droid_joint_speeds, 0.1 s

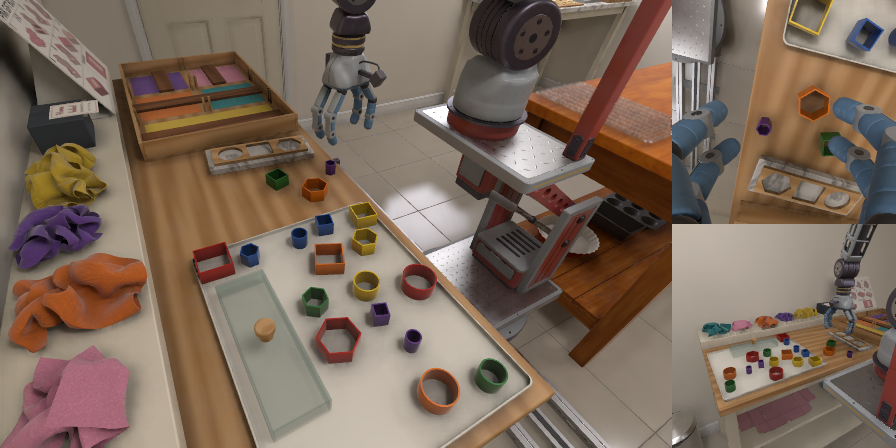R joints 13 14 141 1 25 -30, 560 -71 1008, 0 1 -100, 96 27 0, 86, tips 18 -54 147, 18 48 147, -18 48 147, -18 -48 147. Torso joints 504. Base. Camera 914 527 1359, -37 -65 -67, -88 47 4

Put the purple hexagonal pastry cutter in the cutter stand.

[0.75, 0.63, -0.04, 0.06, -0.61, 0.72, 0.45, 0.000, 0.028, 0.000, 0.000, -0.033, 0.000, 0.000, -0.033, 0.000, 0.000, 0.032, 0.000, 0.000, 0.000, 0.000, 0.00]
